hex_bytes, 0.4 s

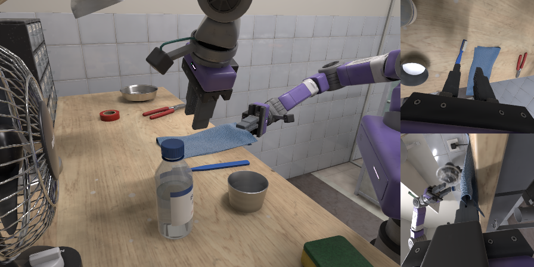R 121 289 697, -61 -3 -80, -4 100 -1, 2. L -5 167 462, -17 91 38, -37 -42 83, 28. Camera 1192, 0 40 92, 100 -1 0

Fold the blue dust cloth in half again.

800800800800800800A8F800800800800800800B32
